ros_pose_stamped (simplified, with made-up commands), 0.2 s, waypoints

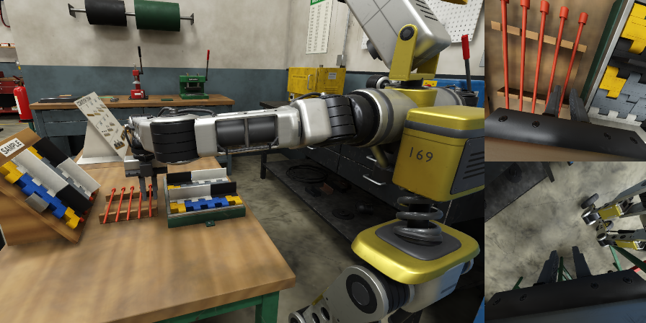R 291 -215 153, 0 0 -100, -91 41 0, 28. L 395 545 46, 0 0 -100, -13 -99 0, 18. Base. Camera -355 612 412, 85 -41 -34, -43 -90 2
right_pose: {position: {x: 0.2913, y: -0.2148, z: 0.1528}, orientation: {x: -0.542, y: 0.841, z: -0.001, w: 0.000}}
right_gripper: {position: 0.0277}
left_pose: {position: {x: 0.3947, y: 0.5454, z: 0.0465}, orientation: {x: 0.998, y: -0.066, z: -0.001, w: 0.001}}
left_gripper: {position: 0.0182}
base: {forward: 0.0000, left: 0.0000, turn_left: 0.000}

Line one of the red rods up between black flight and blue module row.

left_pose: {position: {x: 0.3948, y: 0.5454, z: 0.0425}, orientation: {x: 0.998, y: -0.066, z: -0.001, w: 0.001}}
base: {forward: 0.0002, left: 0.0001, turn_left: 0.000}
